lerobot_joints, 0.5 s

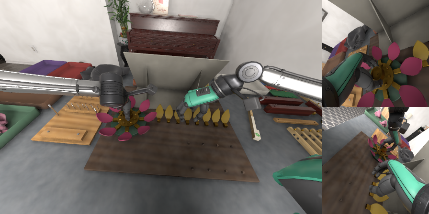R joints 70 93 -55 132 111 -58 -31, 384 -226 116, 0 0 -100, 40 91 0, 33, tips 15 23 125, 24 71 126, 6 71 125, -10 40 66, -21 40 59. L joints 123 25 -113 114 63 -71 98, 503 1 79, 0 0 -100, -100 -2 0, 38, tips 16 -18 124, 24 -71 125, 7 -72 125, -10 -41 57, -22 -41 52. Torso joints 182. Base. Camera 173 -27 429, 66 -25 -70, -29 -95 6
{"right_j1.pos": 70.0, "right_j2.pos": 93.0, "right_j3.pos": -55.3, "right_j4.pos": 132.3, "right_j5.pos": 111.4, "right_j6.pos": -58.4, "right_j7.pos": -31.4, "right_grip.pos": 35, "right_thumb_x.pos": 15.0, "right_thumb_y.pos": 22.7, "right_thumb_z.pos": 124.9, "right_index_x.pos": 24.2, "right_index_y.pos": 71.2, "right_index_z.pos": 125.6, "right_middle_x.pos": 5.9, "right_middle_y.pos": 70.7, "right_middle_z.pos": 124.9, "right_ring_x.pos": -9.9, "right_ring_y.pos": 40.1, "right_ring_z.pos": 65.9, "right_little_x.pos": -21.4, "right_little_y.pos": 39.5, "right_little_z.pos": 59.1, "left_j1.pos": 122.5, "left_j2.pos": 24.6, "left_j3.pos": -113.3, "left_j4.pos": 113.8, "left_j5.pos": 62.7, "left_j6.pos": -70.7, "left_j7.pos": 98.0, "left_grip.pos": 40, "left_thumb_x.pos": 15.8, "left_thumb_y.pos": -18.3, "left_thumb_z.pos": 124.4, "left_index_x.pos": 24.2, "left_index_y.pos": -71.4, "left_index_z.pos": 125.2, "left_middle_x.pos": 6.5, "left_middle_y.pos": -71.9, "left_middle_z.pos": 125.2, "left_ring_x.pos": -9.8, "left_ring_y.pos": -41.2, "left_ring_z.pos": 56.9, "left_little_x.pos": -21.8, "left_little_y.pos": -41.0, "left_little_z.pos": 51.6, "t1.pos": 182.0, "forward.pos": 0.0, "left.pos": 0.0, "turn_left.pos": 0.0}

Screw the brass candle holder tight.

{"right_j1.pos": 70.1, "right_j2.pos": 93.0, "right_j3.pos": -55.1, "right_j4.pos": 132.3, "right_j5.pos": 111.4, "right_j6.pos": -58.6, "right_j7.pos": -31.3, "right_grip.pos": 35, "right_thumb_x.pos": 14.9, "right_thumb_y.pos": 22.0, "right_thumb_z.pos": 124.8, "right_index_x.pos": 24.1, "right_index_y.pos": 71.2, "right_index_z.pos": 125.6, "right_middle_x.pos": 5.8, "right_middle_y.pos": 70.7, "right_middle_z.pos": 124.8, "right_ring_x.pos": -9.9, "right_ring_y.pos": 40.1, "right_ring_z.pos": 65.4, "right_little_x.pos": -21.2, "right_little_y.pos": 39.5, "right_little_z.pos": 59.1, "left_j1.pos": 123.2, "left_j2.pos": 34.2, "left_j3.pos": -115.7, "left_j4.pos": 115.2, "left_j5.pos": 66.3, "left_j6.pos": -47.7, "left_j7.pos": 62.6, "left_grip.pos": 24, "left_thumb_x.pos": 14.8, "left_thumb_y.pos": -35.5, "left_thumb_z.pos": 121.3, "left_index_x.pos": 23.3, "left_index_y.pos": -63.5, "left_index_z.pos": 124.3, "left_middle_x.pos": 6.4, "left_middle_y.pos": -64.8, "left_middle_z.pos": 122.9, "left_ring_x.pos": -10.8, "left_ring_y.pos": -43.6, "left_ring_z.pos": 55.3, "left_little_x.pos": -21.5, "left_little_y.pos": -41.1, "left_little_z.pos": 51.6, "t1.pos": 181.0, "forward.pos": -0.2, "left.pos": 0.1, "turn_left.pos": 0.0}
